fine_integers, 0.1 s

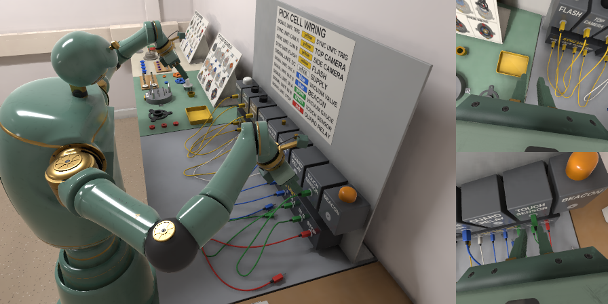R 622 -314 197, 58 0 -81, 0 -100 0, 22. L 455 382 256, 50 0 -87, 0 -100 0, 22. Camera 281 -844 742, 23 78 -58, 96 -29 0
62232,-31390,19734,-29856,8,-9628,2157,45496,38226,25603,-30351,30,-8090,2171

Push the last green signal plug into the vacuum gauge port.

59266,-27866,19981,-29872,-1,-9587,2157,45488,38232,25609,-30350,34,-8095,2171
